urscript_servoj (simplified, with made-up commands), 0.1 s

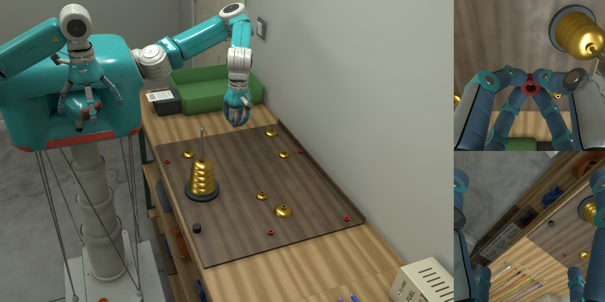R joints 113 16 -50 74 106 -115 0, 351 51 454, 0 0 -100, 0 100 0, 126, tips 0 -73 123, 72 0 123, 0 72 123, -72 0 123. L joints 74 118 -70 124 -70 85 -21, 288 482 285, 0 1 -100, 72 -69 0, 12, tips 0 13 123, 12 0 123, 0 -12 123, -13 0 123. Torso joints 534. Base. Camera 1325 52 998, -75 29 -60, 34 94 3
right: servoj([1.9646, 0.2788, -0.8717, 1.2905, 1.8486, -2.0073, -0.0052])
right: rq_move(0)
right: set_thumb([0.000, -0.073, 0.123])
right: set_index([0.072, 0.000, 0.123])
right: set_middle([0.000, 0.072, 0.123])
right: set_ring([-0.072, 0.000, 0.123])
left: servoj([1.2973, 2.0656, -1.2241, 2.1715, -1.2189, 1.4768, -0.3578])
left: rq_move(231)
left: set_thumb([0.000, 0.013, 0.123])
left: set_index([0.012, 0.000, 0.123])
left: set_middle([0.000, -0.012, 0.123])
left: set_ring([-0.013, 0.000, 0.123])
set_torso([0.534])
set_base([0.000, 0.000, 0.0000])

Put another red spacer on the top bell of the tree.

left: servoj([1.3513, 2.0134, -1.1238, 2.2448, -1.1523, 1.5638, -0.1965])
left: rq_move(255)
left: set_thumb([0.000, 0.005, 0.118])
left: set_index([-0.001, 0.000, 0.116])
left: set_middle([0.000, 0.001, 0.116])
left: set_ring([-0.001, 0.000, 0.117])
set_base([0.000, 0.000, -0.0005])
